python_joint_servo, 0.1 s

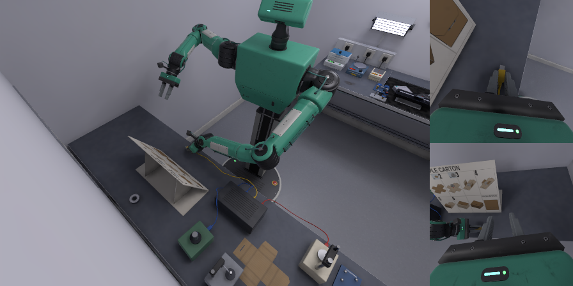R joints 98 122 -102 143 -114 48 25, 378 -478 1183, 70 5 -71, 6 -100 0, 36. L joints 64 -7 -113 80 -131 27 24, 410 -297 885, 5 -67 -74, -100 -8 0, 15. Torso joints 807. Base. Camera 984 317 1879, -53 -38 -75, -59 81 1
right.servo_j([1.709, 2.127, -1.788, 2.494, -1.991, 0.832, 0.429])
right.gripper.move(0.036)
left.servo_j([1.120, -0.120, -1.977, 1.401, -2.285, 0.478, 0.421])
left.gripper.move(0.015)
torso.move(0.807)
base.move(0.000, 0.000, 0.000)

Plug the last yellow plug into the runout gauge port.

right.servo_j([1.709, 2.127, -1.790, 2.495, -1.994, 0.831, 0.430])
left.servo_j([1.156, -0.029, -1.915, 1.555, -2.338, 0.575, 0.494])
left.gripper.move(0.000)
